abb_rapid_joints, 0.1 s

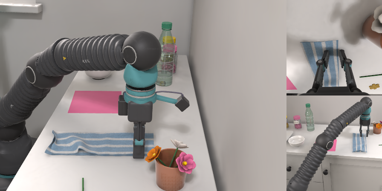R joints 39 39 35 0 106 -42, 569 -407 17, 0 0 -100, 5 -100 0, 29. Torso joints 150. Camera 595 -1049 460, -3 90 -43, 100 5 3
MoveAbsJ [38.6,39.0,35.3,0.0,105.9,-41.6], vmax, fine, tool0;
g_MoveTo 28.8;
Set_torso [149.5];

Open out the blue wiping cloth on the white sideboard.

MoveAbsJ [38.5,38.4,36.4,0.0,105.3,-41.5], vmax, fine, tool0;
g_MoveTo 0.0;
